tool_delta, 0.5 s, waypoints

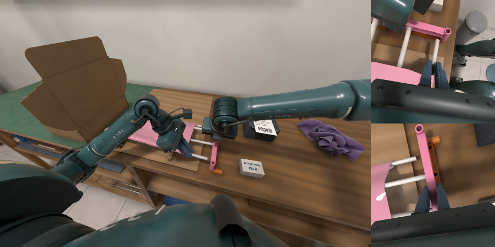R 123 377 337, 11 91 40, 97 0 -26, 15. L 11 367 257, 56 81 -15, -27 0 -96, 9. Base. Head 15 42. Camera 431, 0 67 74, 100 0 0

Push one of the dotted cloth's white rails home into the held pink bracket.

R500499500501500500485 L500500501500500500491 B499500500 E501495
